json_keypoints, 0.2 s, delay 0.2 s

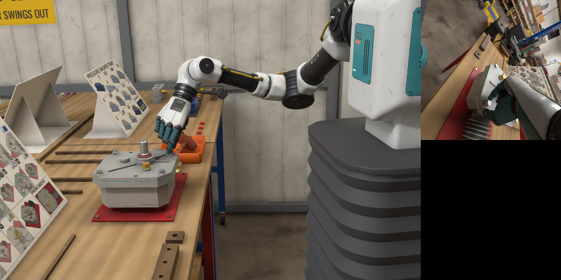R 456 -356 1020, 28 -11 -95, 33 94 -1, 11, tips 15 28 125, 15 65 126, 7 43 74, -10 40 66, -22 39 59. Base. Camera 444 833 1442, -8 -94 -32, -99 10 -4
{"arm": {"points": [422.3, -342.4, 1134.4, 451.3, -370.6, 1020.3, 461.6, -340.9, 1019.9], "thumb": [14.8, 27.9, 124.8], "index": [15.0, 65.3, 125.6], "middle": [6.6, 43.3, 74.2], "ring": [-10.1, 40.3, 65.7], "little": [-21.6, 39.1, 59.1]}, "base": [0.0, 0.0, 0.000]}

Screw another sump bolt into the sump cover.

{"arm": {"points": [425.1, -358.0, 1136.1, 459.7, -370.7, 1020.8, 457.6, -339.3, 1021.0], "thumb": [15.0, 28.0, 124.8], "index": [14.9, 65.2, 125.6], "middle": [6.5, 43.3, 74.3], "ring": [-10.1, 40.3, 65.8], "little": [-21.5, 38.8, 59.3]}, "base": [-0.1, -0.1, 0.000]}
